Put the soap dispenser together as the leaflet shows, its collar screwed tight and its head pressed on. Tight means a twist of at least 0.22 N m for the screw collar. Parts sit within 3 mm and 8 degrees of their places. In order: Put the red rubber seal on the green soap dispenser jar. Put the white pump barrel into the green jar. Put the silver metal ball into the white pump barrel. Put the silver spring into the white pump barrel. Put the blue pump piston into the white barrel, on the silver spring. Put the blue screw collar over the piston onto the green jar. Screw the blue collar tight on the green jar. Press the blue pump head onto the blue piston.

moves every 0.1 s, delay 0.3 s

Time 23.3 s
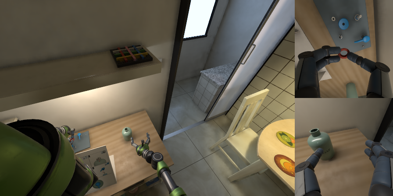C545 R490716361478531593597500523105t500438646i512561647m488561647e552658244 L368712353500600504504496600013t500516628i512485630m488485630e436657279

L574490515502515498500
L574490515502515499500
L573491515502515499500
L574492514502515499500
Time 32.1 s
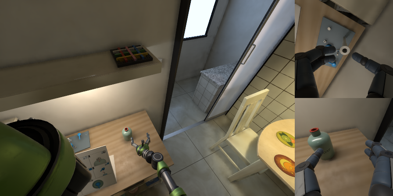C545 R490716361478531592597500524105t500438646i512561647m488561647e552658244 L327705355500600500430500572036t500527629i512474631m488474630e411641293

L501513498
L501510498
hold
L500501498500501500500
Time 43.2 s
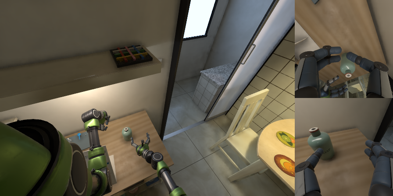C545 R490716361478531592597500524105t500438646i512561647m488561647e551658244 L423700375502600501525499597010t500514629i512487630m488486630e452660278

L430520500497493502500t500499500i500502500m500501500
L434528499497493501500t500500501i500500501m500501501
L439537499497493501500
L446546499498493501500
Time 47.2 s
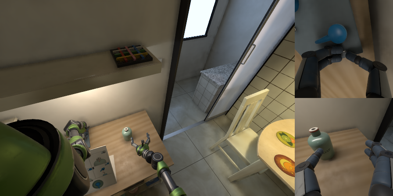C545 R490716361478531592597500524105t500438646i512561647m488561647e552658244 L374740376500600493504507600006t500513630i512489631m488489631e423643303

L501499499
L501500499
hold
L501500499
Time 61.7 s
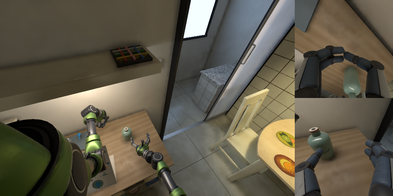C545 R490716361478531593597500523105t500438646i512561647m488561647e552658244 L417712386496600494553507584000t500508629i512492631m488493630e444654295

L554484484499511500500
L556489483499511499500
L556494482499511499500
L556497482500510499500
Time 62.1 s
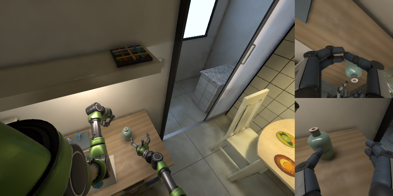C545 R490716361478531593597500523105t500438646i512561647m488561647e552658244 L430704383495600495561507579000t500508629i512492631m488493630e448656290

L554501483500510500500
L551503483500510500500
L545506486500510500500
L537508488500509499500
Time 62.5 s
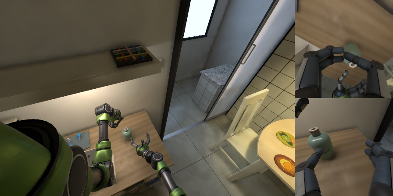C545 R490716361478531593597500523105t500438646i512561647m488561647e551658244 L447702378495600495570507571000t500508629i512492631m488493630e453658285

L525510492
L513511494
L505510496
L502507498
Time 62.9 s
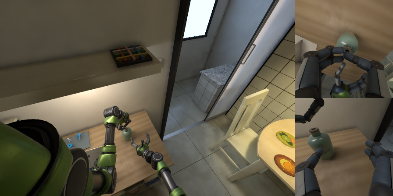C545 R490716361478531593597500523105t500438646i512561647m488561647e551658244 L461705374494600496577507563000t500508629i512492631m488493630e457659280

hold
L501501499500501500500
hold
hold
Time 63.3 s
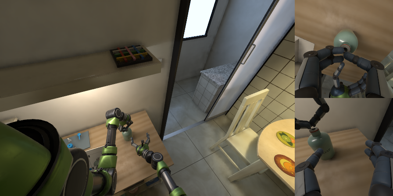C545 R490716361478531592597500524105t500438646i512561647m488561647e551658244 L463708373495600495578507563000t500508629i512492631m488493630e457660279

hold
L501501498
L502502498
L503502497
L502502498
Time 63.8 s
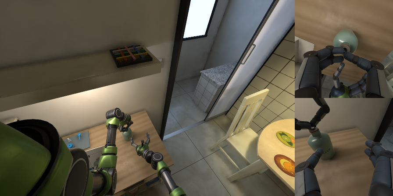C545 R490716361478531592597500524105t500438646i512561647m488561647e551658244 L463708373495600495578507562000t500508629i512492631m488493630e457660279

hold
L501501498
hold
hold
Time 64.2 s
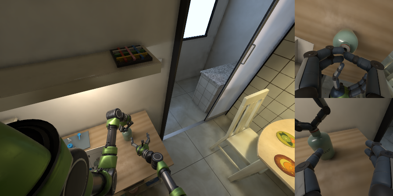C545 R490716361478531592597500524105t500438646i512561647m488561647e551658244 L463709373495600495578507562000t500508629i512492631m488493630e457660279

Li500501500
Lt500501500i500499500m500499500
Lt500503500i500498500m500497500
Lt500504500i500496500m500496500
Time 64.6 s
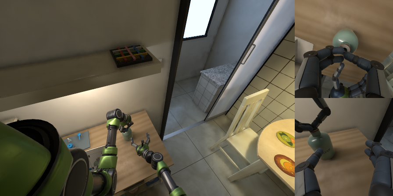C545 R490716361478531592597500524105t500438646i512561647m488561647e551658244 L463709373495600495578507562000t500508629i512492631m488493630e457660278

Lt500505500i500495500m500495500
Lt500505500m500495500
hold
Li500499499
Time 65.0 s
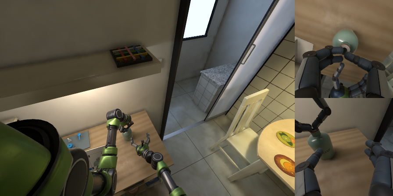C545 R490716361478531592597500524105t500438646i512561647m488561647e551658244 L463709373495600495578507562002t500510629i512490631m488491630e457660278

hold
hold
hold
hold
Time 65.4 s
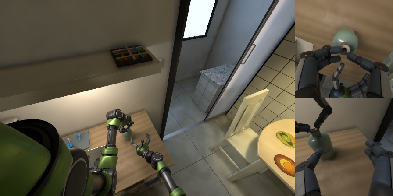C545 R490716361478531592597500524105t500438646i512561647m488561647e551658244 L463709373495600495578507562012t500515629i512486630m488486630e457660278

L486493495501500500500t500504500i500496500m500496500
L470488492
L450488487501499499500
L437491485
L429496483501499499500
L426498482
L425499481501499499500
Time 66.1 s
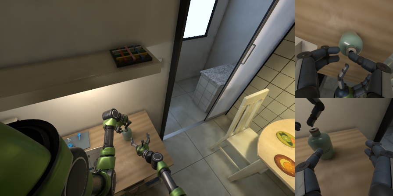C545 R490716361478531592597500524105t500438646i512561647m488561647e551658244 L456707371495600496578506562018t500519629i512483630m488483630e456660277

L426500480
L426501480
L426502481
L425503482500499500500
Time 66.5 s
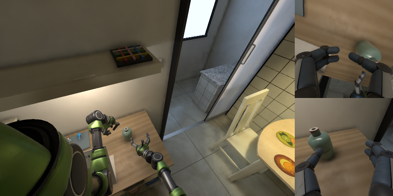C545 R490716361478531592597500524105t500438646i512561647m488561647e552658244 L431706365497600497578504563019t500519629i512482630m488482630e451660276

L425505481501499500500
L425507481
L426510481501499500500
L427513481
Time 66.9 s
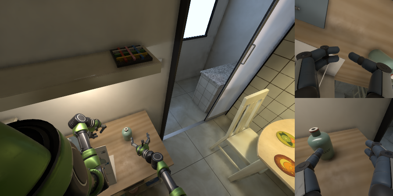C545 R490716361478531592597500524105t500438646i512561647m488561647e552658244 L410707361498600498577503563019t500519629i512482630m488482630e446659279

L428518482501499499500
L431525483
L436532485
L450538487501499500500
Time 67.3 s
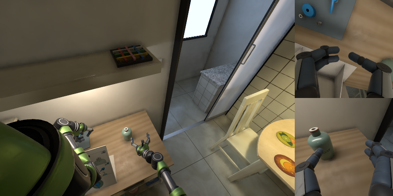C545 R490716361478531592597500524105t500438646i512561647m488561647e552658244 L387710355499600499577502564019t500519629i512482630m488482630e436656283

L466539489
L482533492
L492524495
L498515497
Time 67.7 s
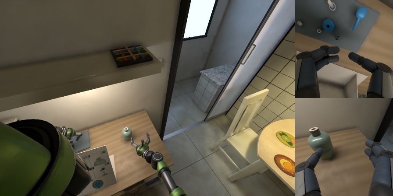C545 R490716361478531592597500524105t500438646i512561647m488561647e552658244 L366721350501600500576500565019t500519629i512482630m488482630e420648289

L500509498
L501505498
hold
L501501498500501500500
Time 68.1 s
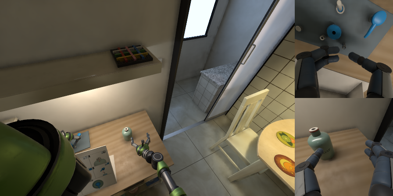C545 R490716361478531592597500524105t500438646i512561647m488561647e552658244 L362729349500600500576500565019t500519629i512482630m488482630e417646290

hold
hold
hold
L501506500500499500500
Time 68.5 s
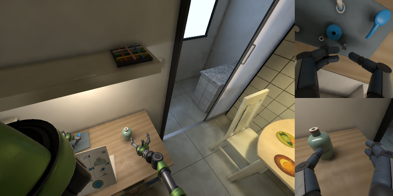C545 R490716361478531592597500524105t500438646i512561647m488561647e552658244 L362731349500600500576500565019t500519629i512482630m488482630e416646290

L502513500
L502517500
L501516499500499500500
L501512499
